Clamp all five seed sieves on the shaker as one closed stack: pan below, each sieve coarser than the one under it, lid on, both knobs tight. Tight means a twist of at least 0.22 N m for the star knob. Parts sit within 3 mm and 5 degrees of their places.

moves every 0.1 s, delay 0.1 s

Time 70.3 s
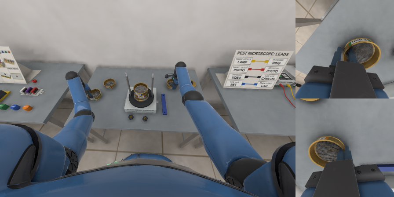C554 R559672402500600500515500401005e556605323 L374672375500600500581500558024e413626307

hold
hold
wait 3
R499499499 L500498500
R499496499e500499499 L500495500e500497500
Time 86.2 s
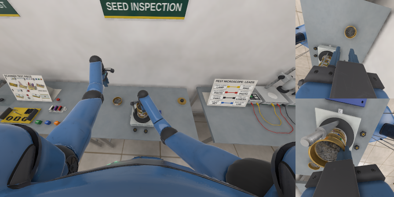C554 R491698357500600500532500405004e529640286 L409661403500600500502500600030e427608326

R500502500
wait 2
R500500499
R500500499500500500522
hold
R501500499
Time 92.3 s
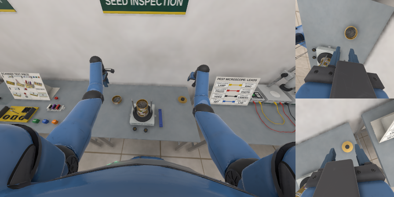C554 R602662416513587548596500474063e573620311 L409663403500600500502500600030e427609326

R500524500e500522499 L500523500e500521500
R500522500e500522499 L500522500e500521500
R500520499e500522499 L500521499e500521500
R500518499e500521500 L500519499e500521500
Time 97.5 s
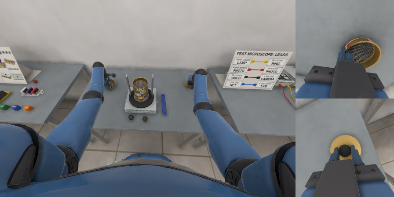C554 R602671419513587548596500474038e573617313 L409673403500600500502500600006e427608326

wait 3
R500499500 L500499500
R500496500 L500496500
R500492499e500493500 L500491500e500494500
R500487499e500487500 L500487500e500488500
R500482499e500482500 L500483499e500484500
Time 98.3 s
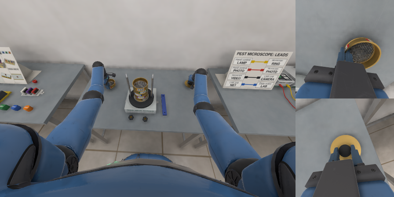C554 R602671418513587548596500474038e573616313 L409673403500600499502501600005e427607325

R500479499e500480500 L500480499e500482499
R500476500e500479500 L500476500e500480500
R500474500e500480500 L500474500e500481499
R500475500e500480500 L500475500e500482499
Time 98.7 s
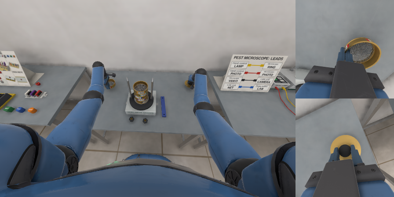C554 R602669419513587548596500474038e573616313 L409672403500600500502500600005e427607326

R500479499e500480500 L500479499e500481499
R500478499e500479500 L500478499e500480500
R500478499e500479500 L500478500e500479500
R500478499e500479500 L500478500e500480500
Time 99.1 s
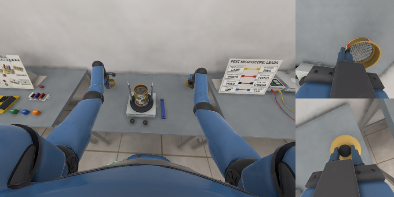C554 R602669419513587548596500474038e573617313 L409671403500600499502501600005e427608325

R500480499e500479500 L500480500e500480500
R500480500e500479500 L500479500e500480500
R500480500e500479501 L500479500e500481500
R500478499e500480500 L500478500e500481499
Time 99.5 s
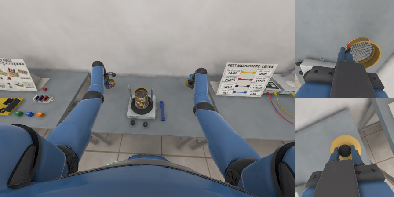C554 R602669419513587548596500474038e573617313 L409671403500600499502501600005e427608326

R500479499e500480500 L500479499e500481499
R500478499e500479500 L500479499e500480500
R500479500e500479500 L500480499e500479500
R500479500e500479501 L500478500e500480500
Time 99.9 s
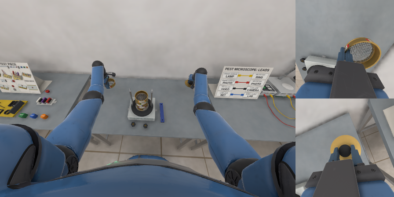C554 R602669419513587548596500474038e573616313 L409671403500600499502501600005e427607326

R500479499e500480500 L500479500e500481500
R500478499e500480500 L500479500e500480500
R500480499e500479500 L500480499e500480500
R500478499e500478500 L500477500e500480500
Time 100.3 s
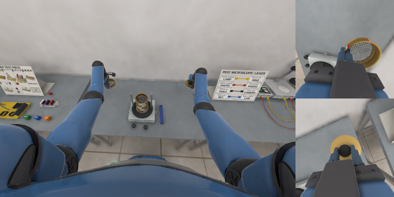C554 R602669418513587548596500474038e573617313 L409671403500600499502501600005e427608325

R500477499e500479500 L500478500e500480500
R500479500e500479501 L500479500e500480500
R500481500e500480501 L500480499e500481500
R500480499e500480500 L500479500e500481500
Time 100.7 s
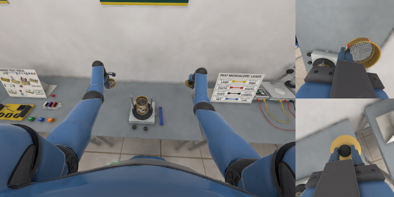C554 R602669419513587548596500474038e573616313 L409671403500600499502501600005e427607326

R500478499e500480500 L500479499e500481500
R500478499e500479500 L500479499e500480500
R500478499e500478500 L500478499e500479500
R500480499e500478500 L500479500e500478500
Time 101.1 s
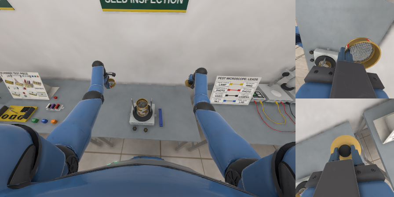C554 R602669418513587548596500474038e573616313 L409671403500600499502501600005e427607325

R500482500e500478501 L500482500e500478500
R500486500e500482501 L500486500e500482500
R500490500e500489500 L500491500e500489500
L500495500
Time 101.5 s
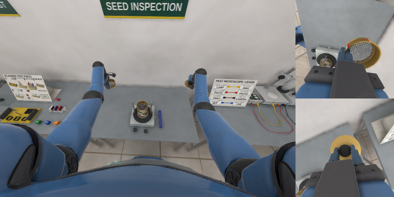C554 R602670419513587548596500474038e573617313 L409673403500600499502501600005e427608326

R500498499
R500498499
L500498499
hold
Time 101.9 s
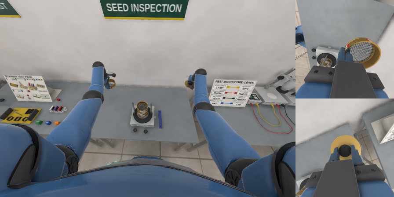C554 R602670418513587548596500474038e573617313 L409673403500600499502501600005e427608326

hold
L501499497
L503500493501501500500
L506503485501503500500
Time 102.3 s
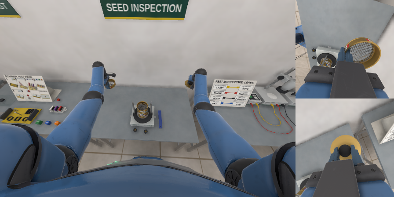C554 R602670418513587548596500474038e573617313 L409673402500600500503500600005e428612324

L510504477501504500500
L514505469501505500500
L516507463501506500500
L517508460501506500500
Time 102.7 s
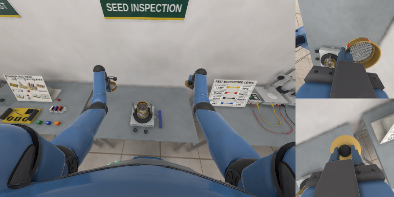C554 R602670418513587548596500474038e573617313 L413675393500600502508499600005e431625314

L518508459501506500500
L518509460501507500500
L517509460501507500500
L517509461501506500500
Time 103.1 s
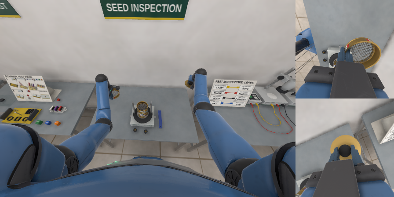C554 R602670418513587548596500474038e573617313 L422679373500600504519496598005e437643293

L517509461501506500500
L518508461501506500500
L520507462501506500500
L525507465501506500500
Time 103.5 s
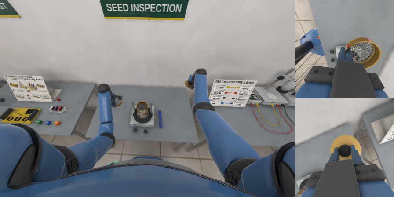C554 R602670418513587548596500474038e573617313 L429682358500600506527494596005e441650280

L530506468501506500500
L534504472501506500500
L537503476501505500500
L538503478501504499500
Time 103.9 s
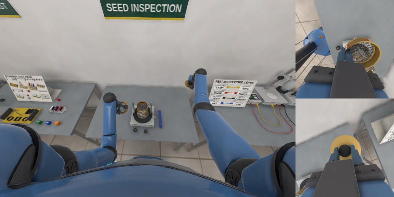C554 R602670419513587548596500474038e573617313 L442685344500600508536493593005e445654264

L539502482501504499500
L541500491500504500500
L542500501499502500500
L541500511498501499500
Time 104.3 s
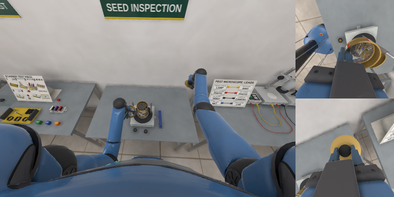C554 R602670419513587548596500474038e573617313 L461686337500600509543492590005e448655259

L538500519497500499500
L532500527496500500500
L525500533496500500500
L516500532497500499500
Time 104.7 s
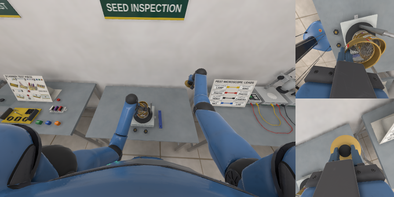C554 R602670418513587548596500474038e573617313 L475686344500600504543497590005e453653269

L508501526498500499500
L503500518
L502499511500500500500
hold
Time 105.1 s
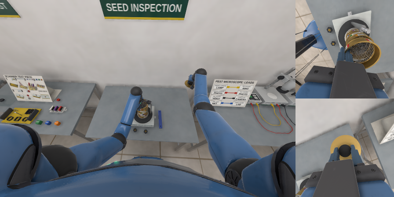C554 R602670418513587548596500474038e573617313 L481687356500600500543500590005e457648283

hold
hold
L500499500
hold
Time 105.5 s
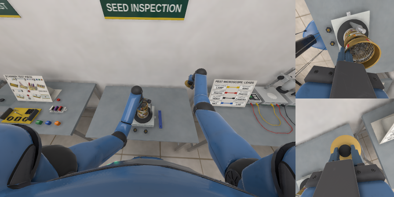C554 R602670418513587548596500474038e573617313 L481687357500600500543500590005e457648283

L500501500
L501504500
L501508500
L501510499
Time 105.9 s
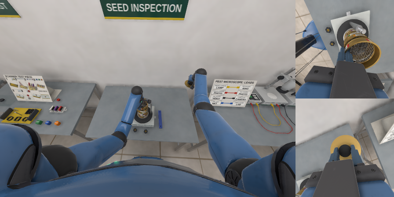C554 R602670418513587548596500474038e573617313 L481689357500600500543500590005e457648283

L501510499
L500508499
L499505500
hold
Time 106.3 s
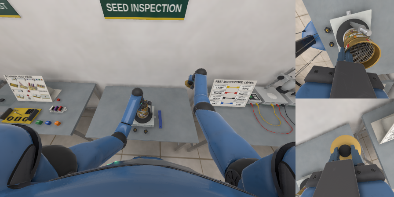C554 R602670418513587548596500474038e573617313 L481693357500600500543500590005e457648282

L500500500
hold
hold
L500499499
L500499498500500500521
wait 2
